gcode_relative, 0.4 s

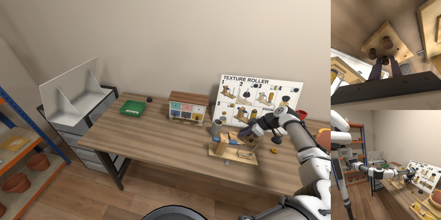R 787 -330 36, 22 42 -88, -88 47 0, 24. Base. Camera 254 14 609, 75 12 -65, 16 -99 0

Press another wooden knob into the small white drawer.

G91 G1 X0.2 Y0.4 Z3.4 A0.0 B0.0 C0.0 S0.0
